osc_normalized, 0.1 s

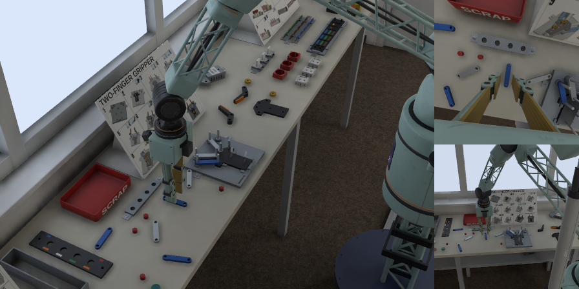R 686 496 853, 0 0 -100, 6 -100 0, 33. Base. Camera -1 1554 2105, 35 -68 -65, -89 -46 0

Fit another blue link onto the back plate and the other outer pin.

[0.003, -0.006, -0.019, 0.000, 0.000, 0.000, 0.62, 0.000, 0.000, 0.000]
